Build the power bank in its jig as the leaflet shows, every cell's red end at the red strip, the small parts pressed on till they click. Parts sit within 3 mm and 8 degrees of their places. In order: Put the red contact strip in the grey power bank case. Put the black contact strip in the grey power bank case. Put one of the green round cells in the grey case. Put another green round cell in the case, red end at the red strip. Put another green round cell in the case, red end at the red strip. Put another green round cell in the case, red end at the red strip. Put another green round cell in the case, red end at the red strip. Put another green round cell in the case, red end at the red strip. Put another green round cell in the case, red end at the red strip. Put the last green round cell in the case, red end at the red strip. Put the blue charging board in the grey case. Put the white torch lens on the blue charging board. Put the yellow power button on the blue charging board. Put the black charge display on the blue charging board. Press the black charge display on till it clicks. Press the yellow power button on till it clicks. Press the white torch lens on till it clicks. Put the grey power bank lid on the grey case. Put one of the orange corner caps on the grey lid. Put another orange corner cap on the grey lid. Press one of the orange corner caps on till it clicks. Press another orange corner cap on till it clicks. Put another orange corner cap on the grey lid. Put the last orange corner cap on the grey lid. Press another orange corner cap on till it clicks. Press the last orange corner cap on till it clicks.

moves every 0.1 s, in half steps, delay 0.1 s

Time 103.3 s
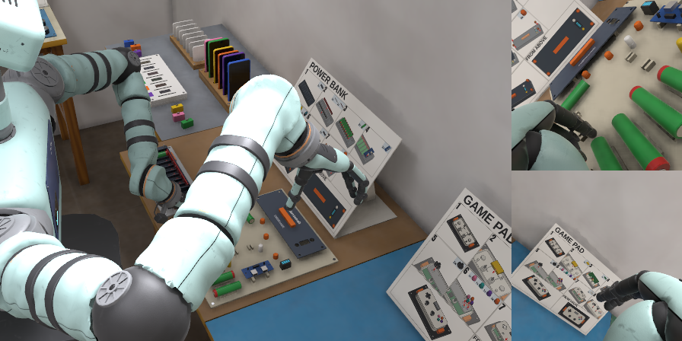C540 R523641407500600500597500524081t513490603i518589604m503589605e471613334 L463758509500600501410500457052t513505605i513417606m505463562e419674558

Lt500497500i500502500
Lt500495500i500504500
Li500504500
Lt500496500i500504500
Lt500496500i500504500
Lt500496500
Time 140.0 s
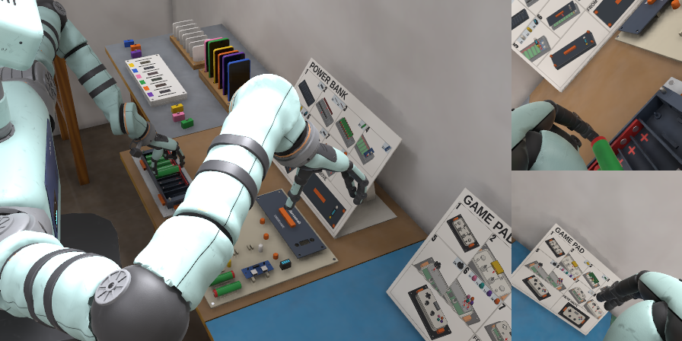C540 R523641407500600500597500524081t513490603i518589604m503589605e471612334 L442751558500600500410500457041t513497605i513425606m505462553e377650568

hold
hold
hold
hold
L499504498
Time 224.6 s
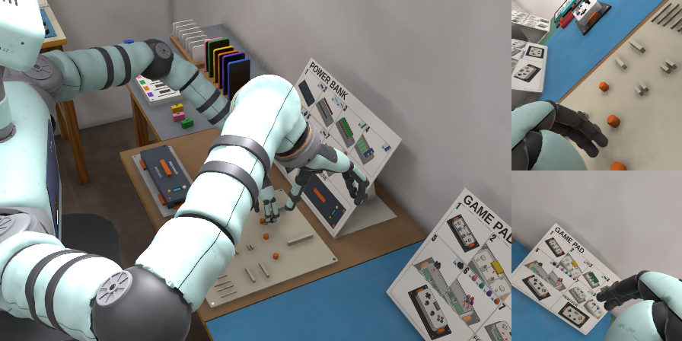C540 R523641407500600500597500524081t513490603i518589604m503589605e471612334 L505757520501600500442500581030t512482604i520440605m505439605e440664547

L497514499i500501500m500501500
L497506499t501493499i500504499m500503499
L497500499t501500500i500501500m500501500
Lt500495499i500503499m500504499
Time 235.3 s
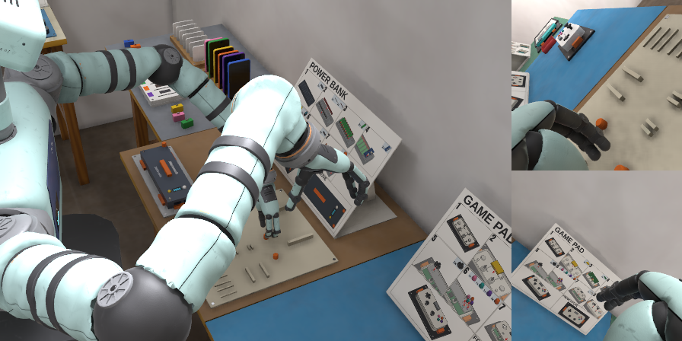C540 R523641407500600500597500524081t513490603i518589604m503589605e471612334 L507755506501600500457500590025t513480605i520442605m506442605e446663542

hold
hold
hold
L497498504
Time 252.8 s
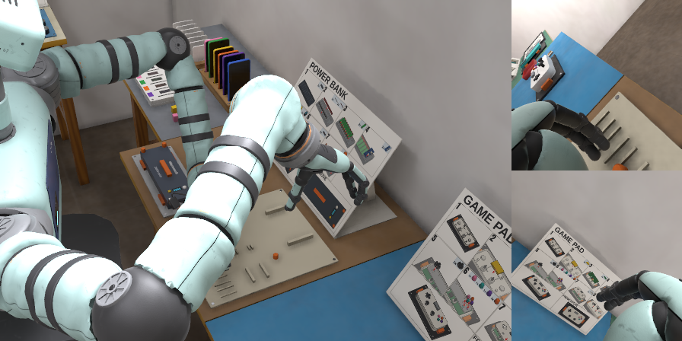C540 R523641407500600500597500524081t513490603i518589604m503589605e471612334 L479755480501600500457500590025t513479604i520442605m506442605e451651538

hold
hold
hold
hold
L497508499
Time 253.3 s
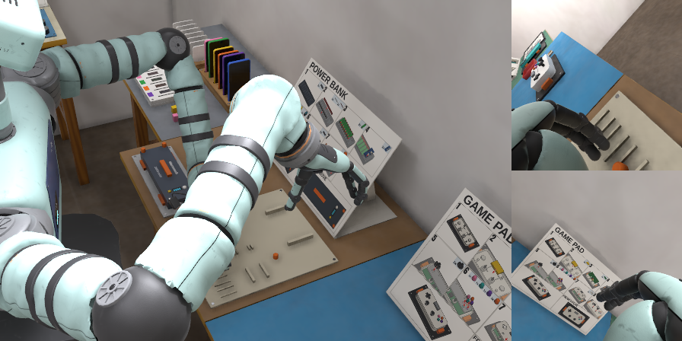C540 R523641407500600500597500524081t513490603i518589604m503589605e471612334 L479755480501600500457500590025t513479604i520442605m506442605e451651539

L497520499
L497520499
L498514501
L498508501
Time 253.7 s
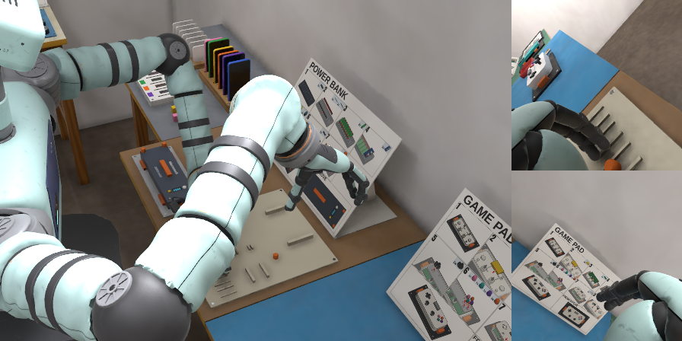C540 R523641407500600500597500524081t513490603i518589604m503589605e471612334 L479759480501600500457500590025t513479604i520442605m506442605e451656539

hold
L497498499
hold
Lt500498500i500502500m500502500
Lt500496500i500504500m500504500
hold
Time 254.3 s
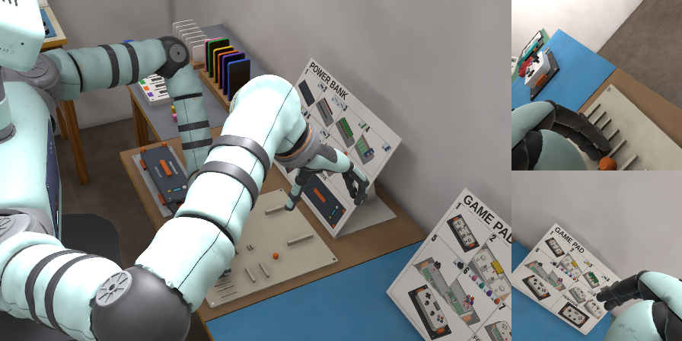C540 R523641407500600500597500524081t513490603i518589604m503589605e471612334 L479760480501600500457500590023t513478604i520443605m506443605e451656538

Lt500496500i500504500m500504500
Lt500497500i500504500m500504500
Lt500502500i500504500m500504500
Lt500499500i500501500m500501500
Lt501494499i500501499m500502499
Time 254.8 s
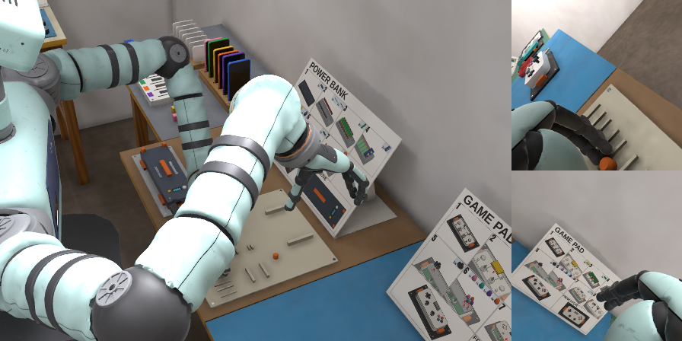C540 R523641407500600500597500524081t513490603i518589604m503589605e471612334 L479760480501600500457500590016t513476604i520448605m506448605e451656538

Li499502499
Lt500493498i499503499m500503499
hold
Lt500495499m499503499
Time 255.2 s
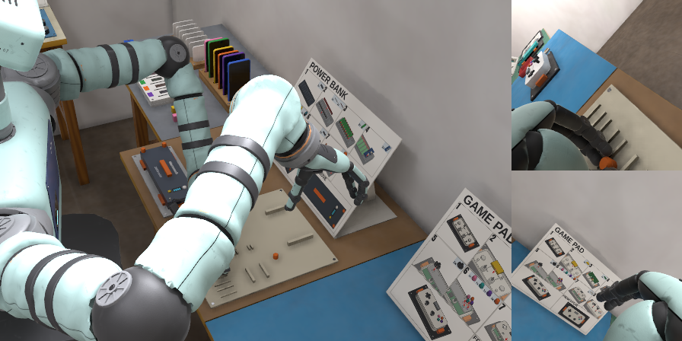C540 R523641407500600500597500524081t513490603i518589604m503589605e471612334 L479760480501600500457500590010t513471603i519449605m506448605e451656538

Lt500495499i500503500m499504499
Lt501494498i500503499
L498496501
L498476501
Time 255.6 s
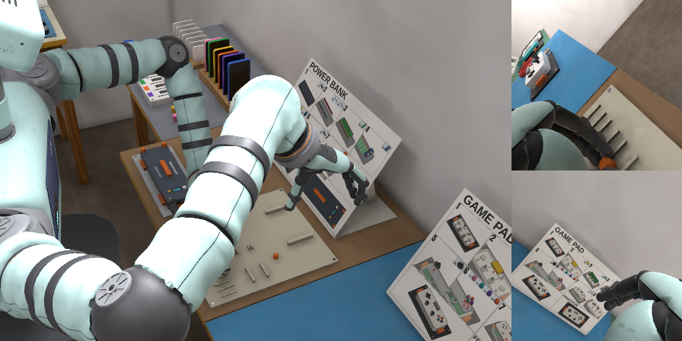C540 R523641407500600500597500524081t513490603i518589604m503589605e471612334 L479759480501600500457500590009t513471603i520450605m505448605e451656539

L496452505m500504498
L489438522t500495499
L483436544i500503500
L476458568
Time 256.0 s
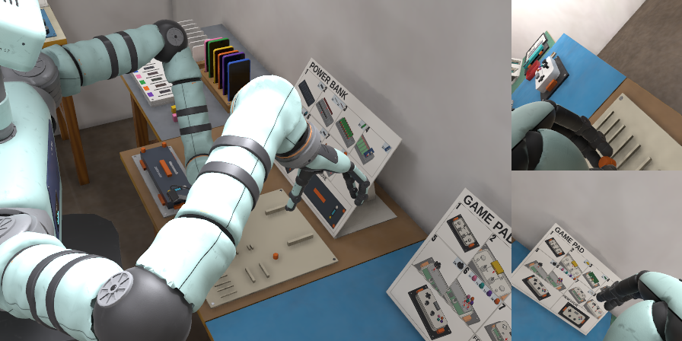C540 R523641407500600500597500524081t513490603i518589604m503589605e471612334 L477748485501600500457500590007t513469603i520450604m505450604e447645543

L468480586
L467494596t500494499i499504499m500503500
L465498597
L467498596t500494498
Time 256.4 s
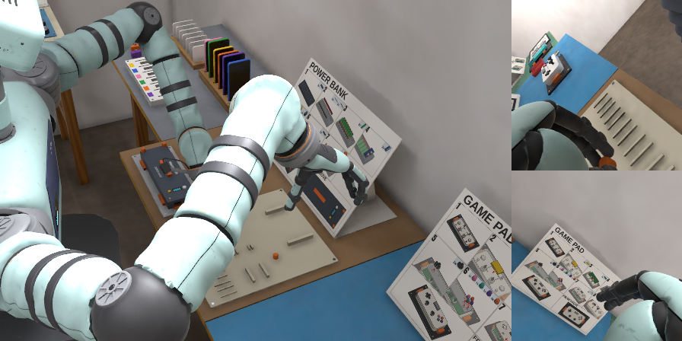C540 R523641407500600500597500524081t513490603i518589604m503589605e471612334 L471746505501600500457501590006t513469604i520451605m505450605e430644557

L467498594t501493498i499504499m500505499
L467498594
L468498595
L471500592
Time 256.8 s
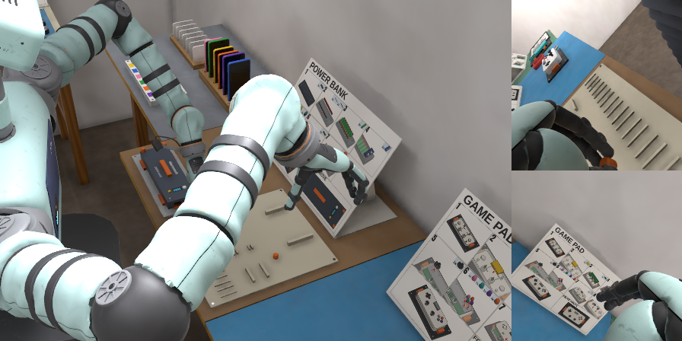C540 R523641407500600500597500524081t513490603i518589604m503589605e471612334 L464746526501600500457501590006t513469604i520451605m505451606e412646565

L472506582
L480514559
L487518535
L494512515
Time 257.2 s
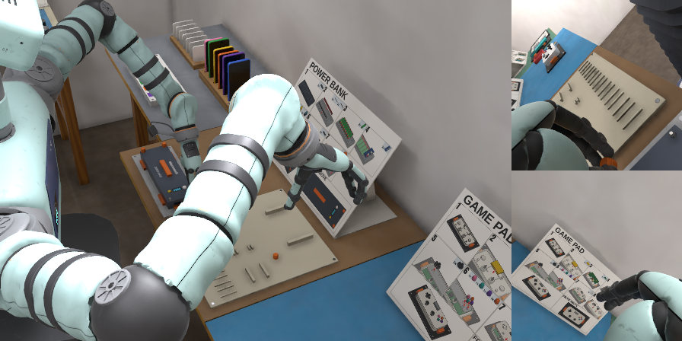C540 R523641407500600500597500524081t513490603i518589604m503589605e471612334 L459749540501600500457501590006t513469604i520451605m505451606e406649567

hold
hold
L496496497
hold
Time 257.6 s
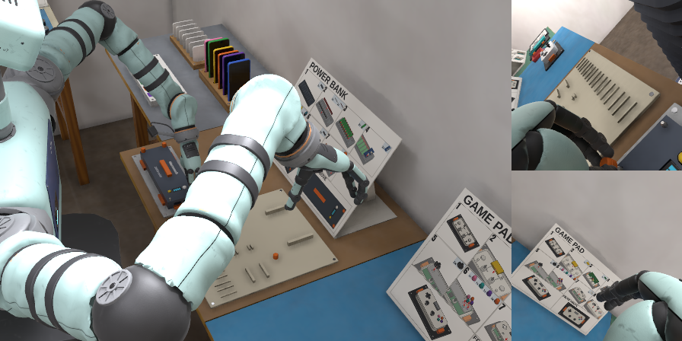C540 R523641407500600500597500524081t513490603i518589604m503589605e471612334 L459749540501600500457500590006t513469604i520451605m505451606e406649567

L499504498
L499508498
L499504498
hold
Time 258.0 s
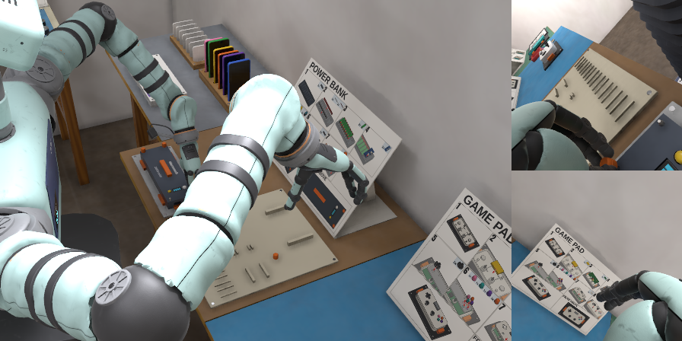C540 R523641407500600500597500524081t513490603i518589604m503589605e471612334 L459751540501600500457500590006t513469604i520451605m505451606e406650567

hold
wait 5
L498498497
L498500497
L499502498t500492497m500503498
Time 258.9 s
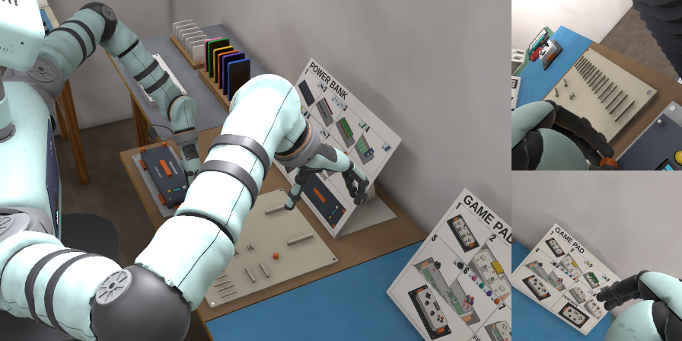C540 R523641407500600500597500524081t513490603i518589604m503589605e471612334 L459751540501600500457500590006t513469604i520451605m505451606e406650567

L499502498
L499504498
L497504499
L497502499
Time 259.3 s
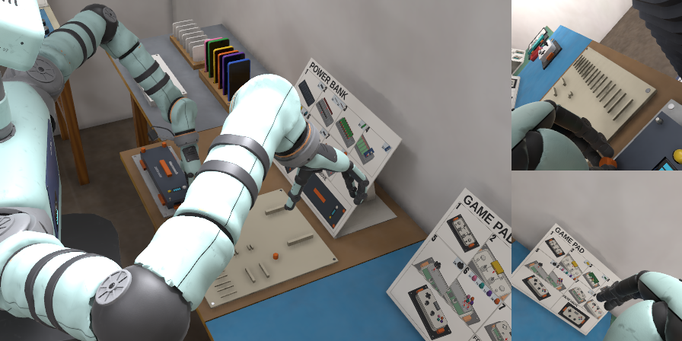C540 R523641407500600500597500524081t513490603i518589604m503589605e471612334 L459752540501600500457500590006t513469604i520451605m505450605e407651566

hold
hold
hold
L499496498t500496499i500502499m500502499
Lt500499500i500501500m500501500
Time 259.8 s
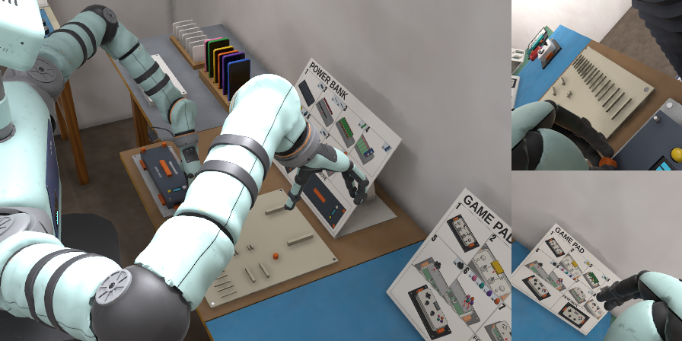C540 R523641407500600500597500524081t513490603i518589604m503589605e471612334 L459753540501600500457500590006t513469604i520451605m505450605e407652566

Lt500501500i500499500m500499500
Lt500501500i500498500m500498500
Lt500502500i500497500m500497500
Lt500503500i500497500m500497500
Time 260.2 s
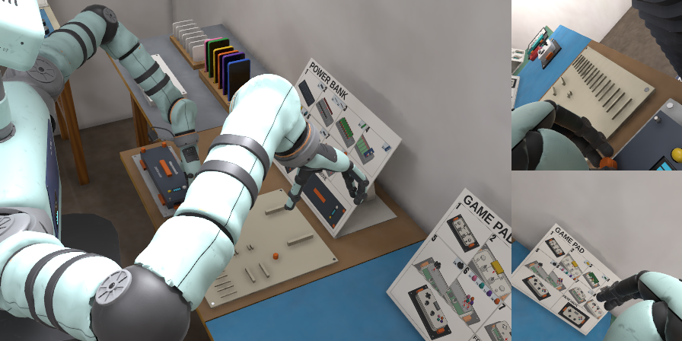C540 R523641407500600500597500524081t513490603i518589604m503589605e471612334 L459753540501600500457500590010t513471604i520449605m505448605e407652566

Lt500507500i500493500m500494500
hold
Lt500505500m500496500
hold
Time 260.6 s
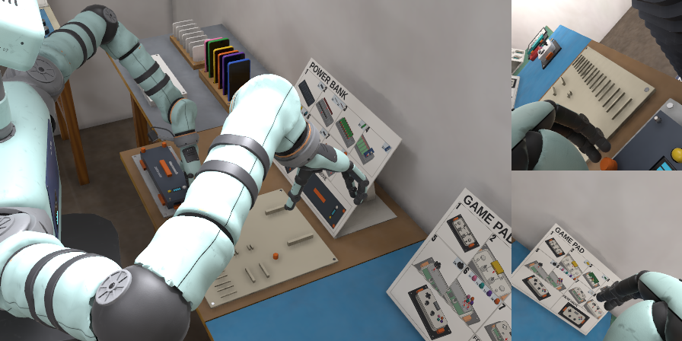C540 R523641407500600500597500524081t513490603i518589604m503589605e471612334 L459753540501600500457500590022t512478604i520443605m505443605e407652566

hold
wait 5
L506486490
L523468476
L545464454
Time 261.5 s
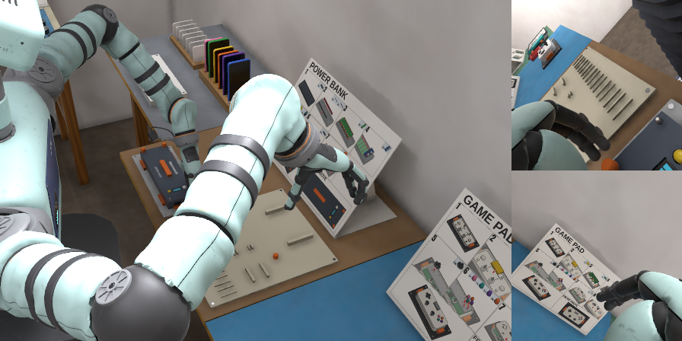C540 R523641407500600500597500524081t513490603i518589604m503589605e471612334 L460751539501600500457500590024t512479604i520442605m505442605e408650566

L571476431
L587488417
L591496413
L592496414
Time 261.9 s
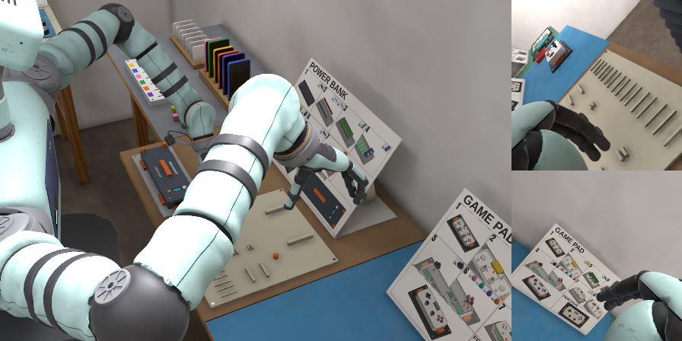C540 R523641407500600500597500524081t513490603i518589604m503589605e471612334 L477747524500600500457500590024t512479604i520442605m505442605e425650560

L590496415
L590496415
L589496414
L586502416
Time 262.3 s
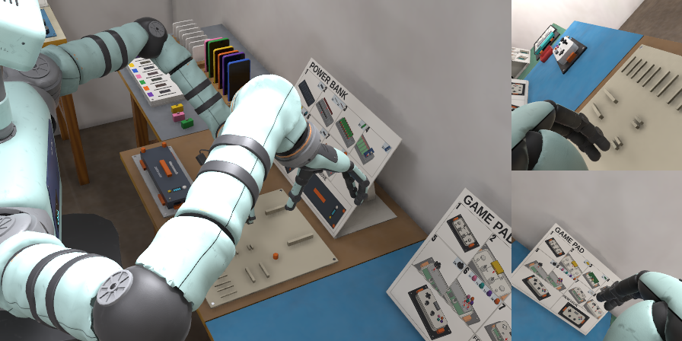C540 R523641407500600500597500524081t513490603i518589604m503589605e471612334 L497747505500600500457500590024t512479604i520442605m505442605e444653546

L578512422
L557524443
L527534471
L505530493
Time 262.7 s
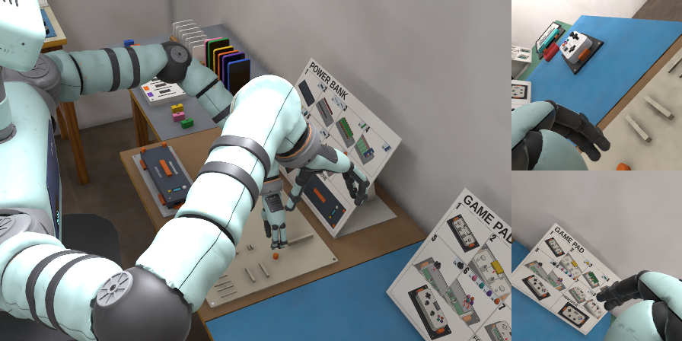C540 R523641407500600500597500524081t513490603i518589604m503589605e471612334 L512751491500600500457500590024t512479604i520442605m505442605e454661533

hold
hold
L497498502
hold
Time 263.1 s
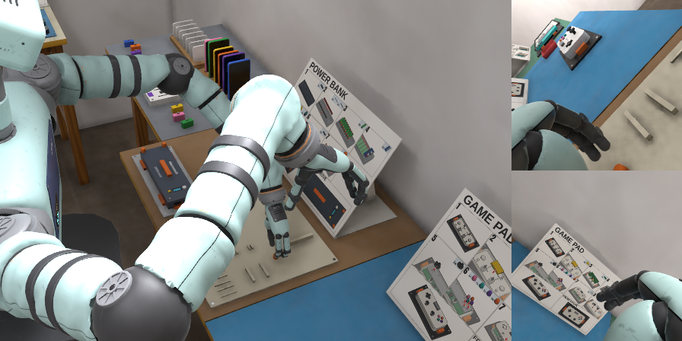C540 R523641407500600500597500524081t513490603i518589604m503589605e471612334 L513754490501600500457500590024t512479604i520442605m505442605e453663533

hold
hold
L498498501
hold
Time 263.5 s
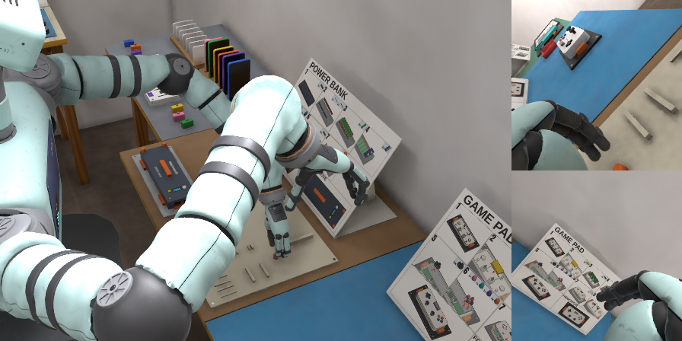C540 R523641407500600500597500524081t513490603i518589604m503589605e471612334 L513755490501600500457500590024t512479604i520442605m505442605e453663533

hold
hold
L498508501
L498520501
L498520501
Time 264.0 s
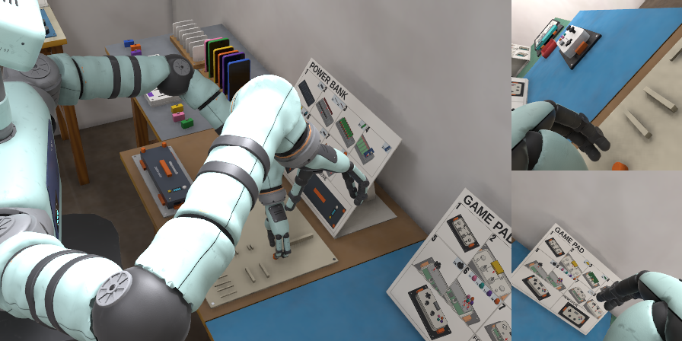C540 R523641407500600500597500524081t513490603i518589604m503589605e471612334 L513757491501600500457500590024t512479604i520442605m505442605e453666532

L497516499
hold
hold
hold
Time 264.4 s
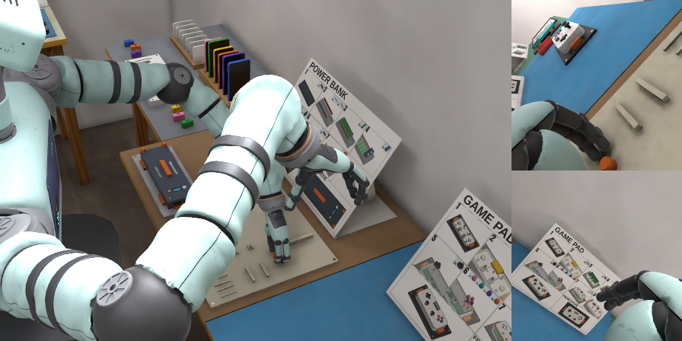C540 R523641407500600500597500524081t513490603i518589604m503589605e471612334 L513760491501600500457500590024t512479604i520442605m505442605e453668531

Lt500496500i500504500m500505499
Lm500505499
L498498501t500496500i500505500m500505500
Lt500497500i500505500m500504500
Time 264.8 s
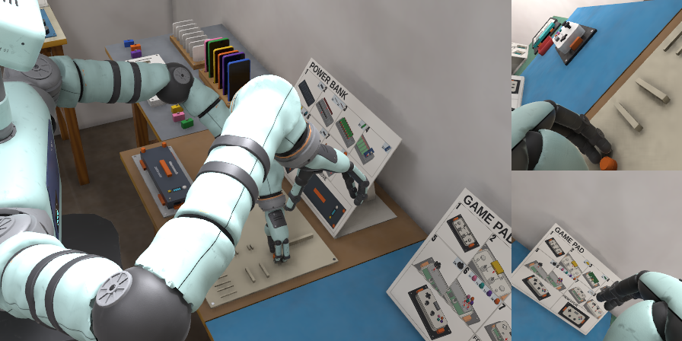C540 R523641407500600500597500524081t513490603i518589604m503589605e471612334 L513760491501600500457500590016t513475604i520446605m505447605e453668531

Lt500497500i500505500m500504500
Lt500497500i500505500m500505500
Lt500497500i500505500m500504500
Lt500497500i500505500m500504500
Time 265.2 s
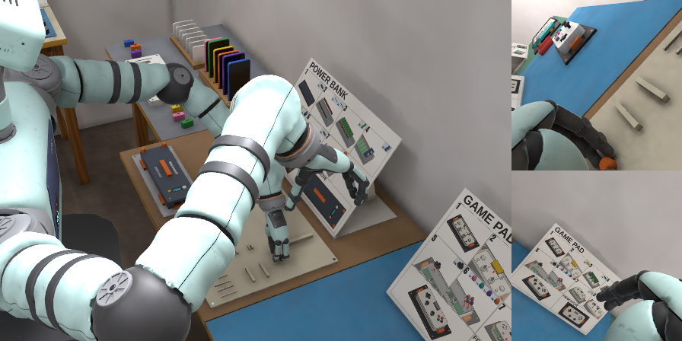C540 R523641407500600500597500524081t513490603i518589604m503589605e471612334 L513760491501600500457500590009t513473604i520452606m505451605e453668531

Lt500501500i500501500m500501500
Lt501496499i499502499m500501499
Lt501491497i499503498m500503498
Lt501490497i499504498
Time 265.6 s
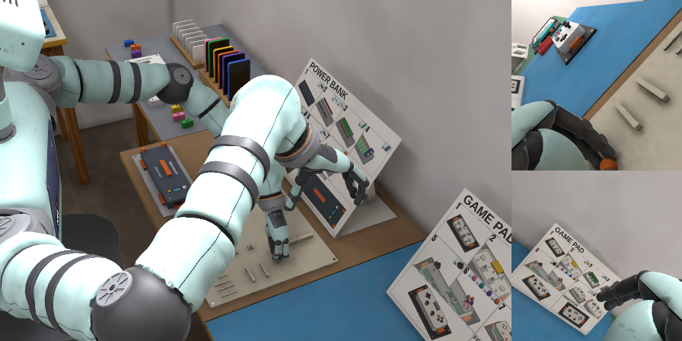C540 R523641407500600500597500524081t513490603i518589604m503589605e471612334 L513760491501600500457500590007t513472604i520453605m505452605e453668531

Li499505498m500504498
L497482499
L497458499
L486440508
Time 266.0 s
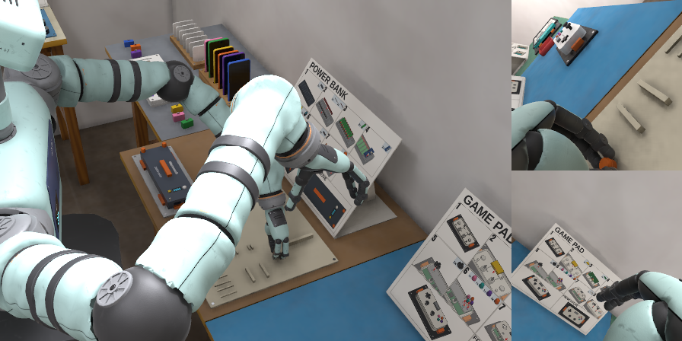C540 R523641407500600500597500524081t513490603i518589604m503589605e471612334 L513756491501600500457500590006t513471604i520453605m505453605e453664532

L464434522
L441446538
L422470548
L410488557
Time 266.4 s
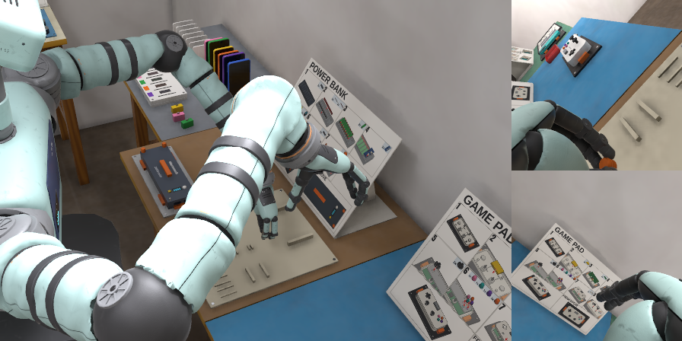C540 R523641407500600500597500524081t513490603i518589604m503589605e471612334 L502746498501600500456500590006t513471604i520453605m505453605e446652544

L407496559
L407500559
L406500557
L404498558
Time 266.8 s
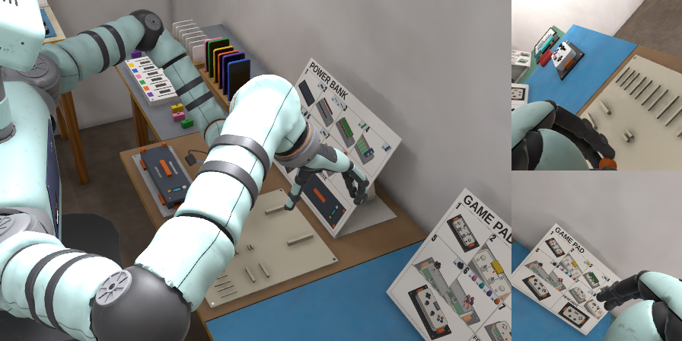C540 R523641407500600500597500524081t513490603i518589604m503589605e471612334 L482745510502600500456501590006t513471604i520453605m505453605e431648557

L404498558
L406500557
L406500557
L409500555
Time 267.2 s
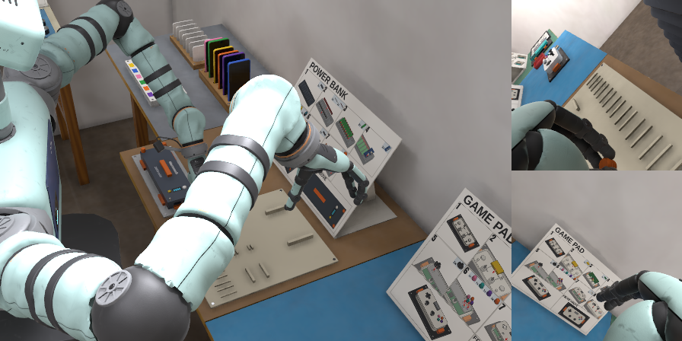C540 R523641407500600500597500524081t513490603i518589604m503589605e471612334 L461745523501600500456501590006t513471604i520454605m505453605e412645565

L415504552
L430510543
L454520528
L476518514
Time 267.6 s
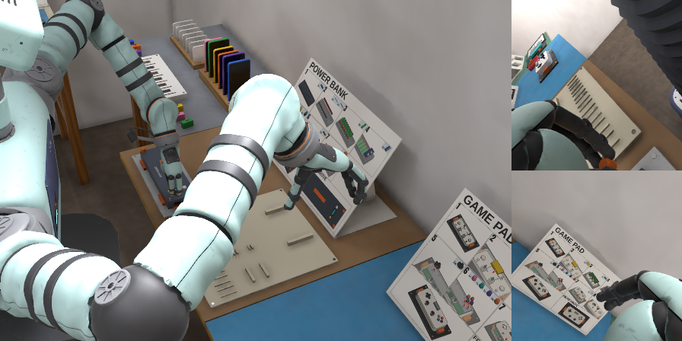C540 R523641407500600500597500524081t513490603i518589604m503589605e471612334 L446748532501600500457501590006t513471604i520454605m505453605e399645568

L490508503
hold
hold
Lt500492498i499503499
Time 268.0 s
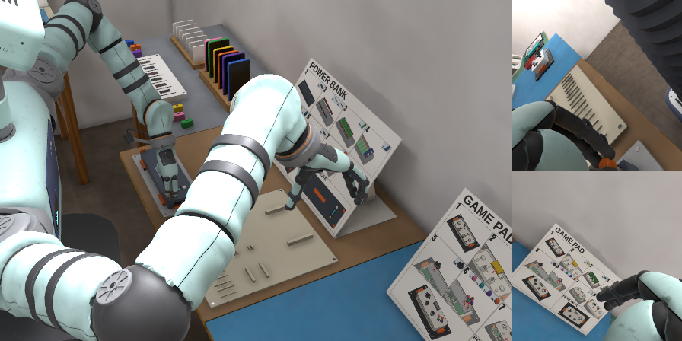C540 R523641407500600500597500524081t513490603i518589604m503589605e471612334 L445750533501600500457500590006t513471604i520454605m505453605e398646568

hold
hold
hold
hold
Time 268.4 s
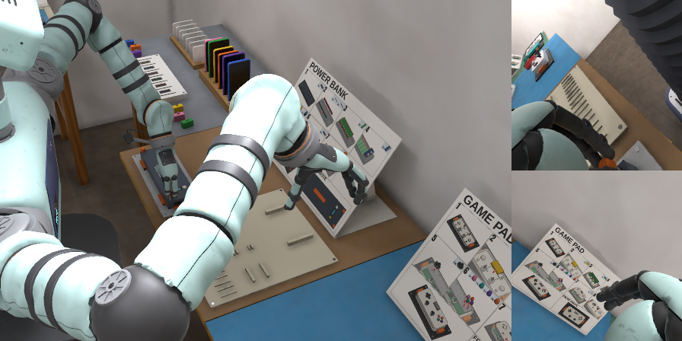C540 R523641407500600500597500524081t513490603i518589604m503589605e471612334 L445750533501600500457500590005t513471604i520453605m505452605e398646568

L498502497
L498508497
L499506498
hold
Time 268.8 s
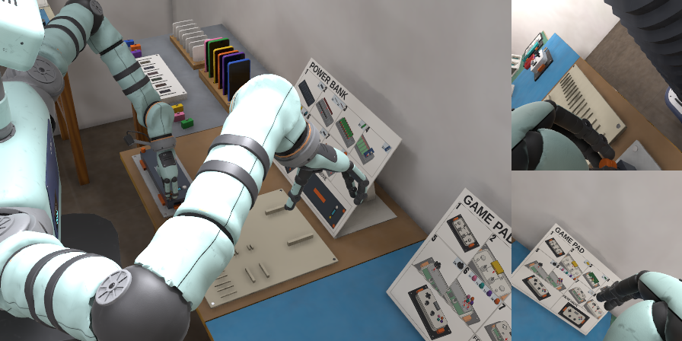C540 R523641407500600500597500524081t513490603i518589604m503589605e471612334 L445751533501600500457500590006t513471604i520453605m505452605e399647568

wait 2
L497498499
L497500499
L499502498
L499504498
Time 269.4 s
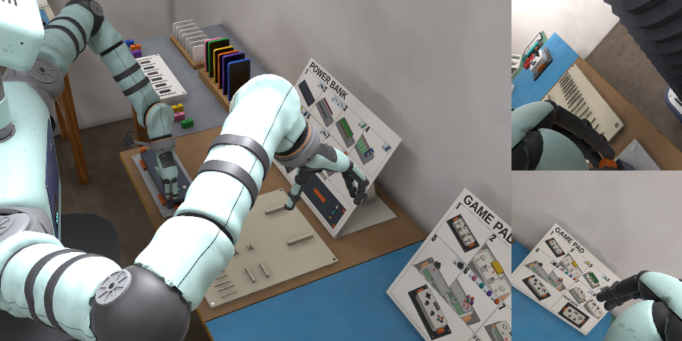C540 R523641407500600500597500524081t513490603i518589604m503589605e471612334 L445752533501600500457500590006t513471604i520453605m505452605e399648568

L499504498
L499502498
hold
hold
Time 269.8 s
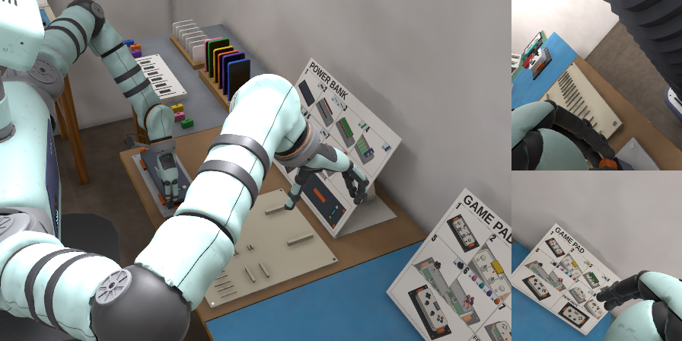C540 R523641407500600500597500524081t513490603i518589604m503589605e471612334 L445753533501600500457500590006t513471604i520454605m505452605e399649568

Lt499494498i500502499m500503499
Lt500498500i500501500m500501500
Lt500501500i500499500m500499500
Lt500501500i500498500m500499500
Lt500502500i500498500m500498500
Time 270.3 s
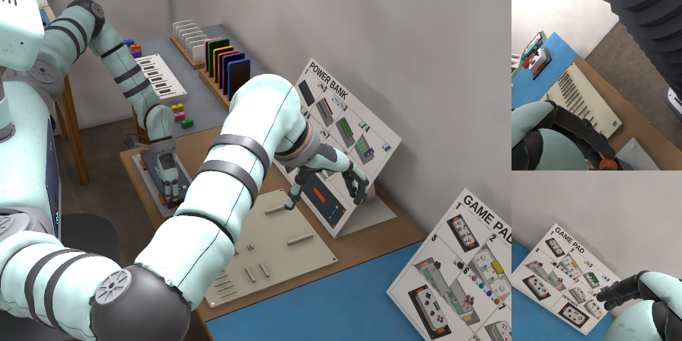C540 R523641407500600500597500524081t513490603i518589604m503589605e471612334 L445753533501600500457500590008t513473605i520453605m505451605e399649568

Lt500502500i500497500m500497500
Lt500505500i500493500m500493500
Lt500506500i500491500m500492500
Lt500504500
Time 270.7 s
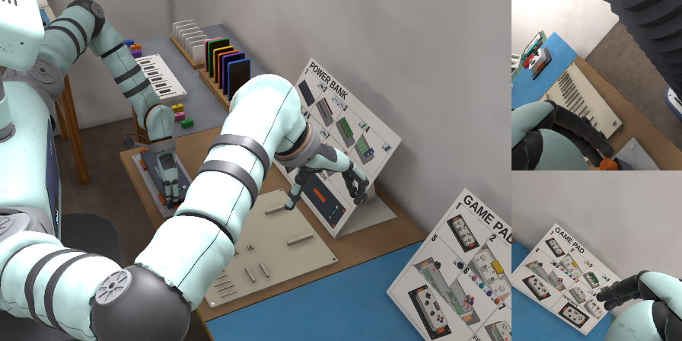C540 R523641407500600500597500524081t513490603i518589604m503589605e471612334 L445753533501600500457500590016t512476605i520448605m505446605e399649568

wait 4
L497496499
hold
L499496498
L499494498
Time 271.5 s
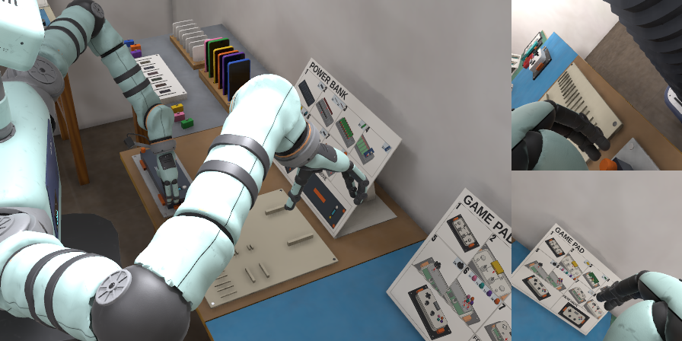C540 R523641407500600500597500524081t513490603i518589604m503589605e471612334 L445753533501600500457500590024t512479604i520442605m506442605e399649568

L501482497
L503470496
L502478495
hold
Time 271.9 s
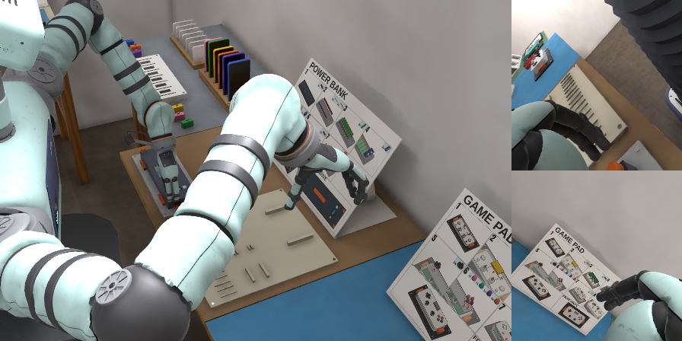C540 R523641407500600500597500524081t513490603i518589604m503589605e471612334 L446749532501600500457500590024t512479604i520442605m506442605e399646568

L499496498
hold
L503498501t500496500i500502500m500503500
L525498511t500494500i500504500m500505500
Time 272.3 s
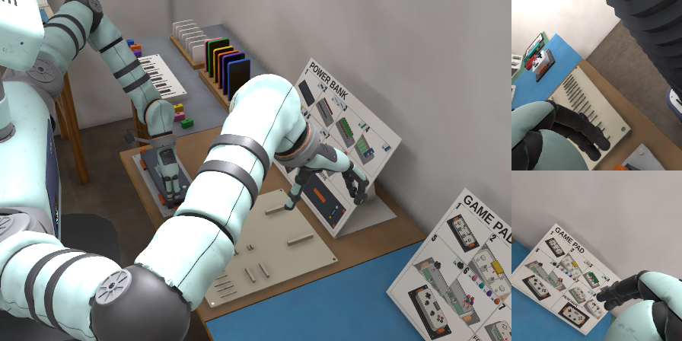C540 R523641407500600500597500524081t513490603i518589604m503589605e471612334 L446749532501600500457500590023t512478605i520443605m505442605e399646568

L548498524i500504500
L560496530t500495500i500504500m500505500
L561496528t500496500i500504500m500505500
L537502516t500496500i500504500m500505500
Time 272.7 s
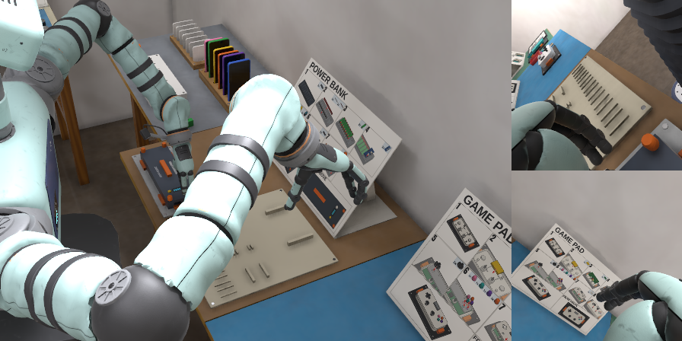C540 R523641407500600500597500524081t513490603i518589604m503589605e471612334 L458749538500600500457501590011t513472605i520448605m506449605e406649567

L511508503t500495500i500505500m500505500
L499512498t500495500i500505500m500505500
L496514497t500495500i500505500m500505500
L496514497t500495500i500505500m500505500
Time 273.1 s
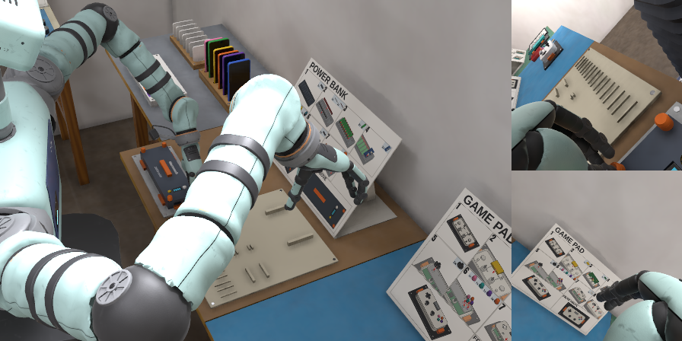C540 R523641407500600500597500524081t513490603i518589604m503589605e471612334 L460751539501600500457500590001t512468605i520453605m506455605e407651566

L498514497i500505500
Lt502495498i499501499m500502499
L499514498t502491496i499502498m499503497
L499498498t502489496i499502498m499504497
